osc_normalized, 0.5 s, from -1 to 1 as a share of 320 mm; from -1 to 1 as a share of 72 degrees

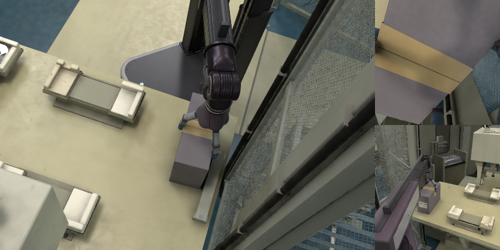R 360 652 152, 0 0 -100, -75 66 0, 128, tips 0 -73 147, 59 36 149, -63 38 149. Camera 794 1042 1190, -33 -37 -87, -87 47 14

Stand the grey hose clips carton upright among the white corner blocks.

[0.000, 0.000, 0.156, 0.001, 0.002, -0.001, -0.59, 0.000, 0.004, -0.001, 0.000, 0.000, 0.000, -0.006, -0.001, -0.002]
